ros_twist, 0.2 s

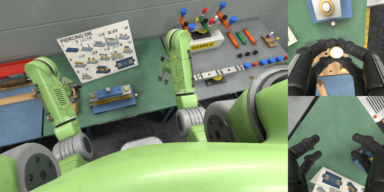R 446 -231 190, 1 0 -100, -72 70 0, 60, tips 18 -38 146, 18 38 147, -18 38 147, -18 -38 147. L 440 279 177, 0 1 -100, -99 17 0, 0, tips 19 7 145, 18 -6 145, -18 -6 146, -18 5 146. Base. Head -13 67. Camera 89 -14 839, 38 -9 -92, -23 -97 0

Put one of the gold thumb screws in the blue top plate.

right_twist: {linear: {x: 0.001, y: -0.005, z: -0.002}, angular: {x: 0.00, y: 0.00, z: 0.00}}
right_gripper: {position: 0.061}
right_thumb: {thumb_x: 0.000, thumb_y: 0.000, thumb_z: 0.000}
right_index: {index_x: 0.000, index_y: 0.000, index_z: 0.000}
right_middle: {middle_x: 0.000, middle_y: 0.000, middle_z: 0.000}
right_ring: {ring_x: 0.000, ring_y: 0.000, ring_z: 0.000}
left_twist: {linear: {x: 0.013, y: -0.200, z: 0.071}, angular: {x: 0.00, y: 0.00, z: 0.00}}
left_gripper: {position: 0.000}
left_thumb: {thumb_x: 0.000, thumb_y: 0.000, thumb_z: 0.000}
left_index: {index_x: 0.000, index_y: 0.000, index_z: 0.000}
left_middle: {middle_x: 0.000, middle_y: 0.000, middle_z: 0.000}
left_ring: {ring_x: 0.000, ring_y: 0.000, ring_z: 0.000}
cmd_vel: {linear: {x: 0.000, y: 0.000}, angular: {z: 0.00}}
head: {pan: 0.00, tilt: 0.00}
